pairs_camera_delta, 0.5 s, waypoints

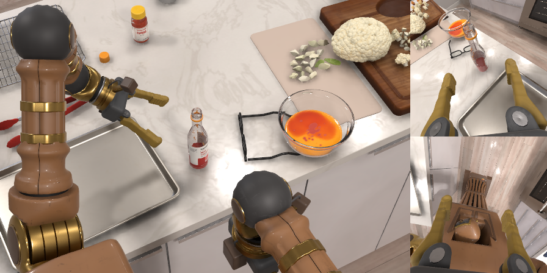R 72 208 902, 1 62 78, 45 70 -56, 100. L -101 -35 1308, 81 41 41, -9 78 -62, 100. Camera 1148, -1 -62 -78

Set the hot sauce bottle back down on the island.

done
